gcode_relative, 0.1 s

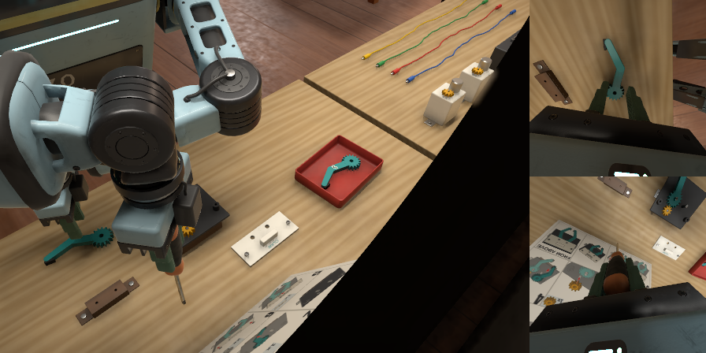R 550 -38 249, 0 0 -100, -71 71 0, 29. L 274 -120 61, 0 0 -100, -91 42 0, 32. Base. Camera 838 -115 688, -53 42 -74, 60 80 2

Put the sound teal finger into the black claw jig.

T1 G91 G1 X0.0 Y0.0 Z0.0 A0.0 B0.0 C0.0 S0.0
T2 G91 G1 X-0.9 Y-3.2 Z-4.4
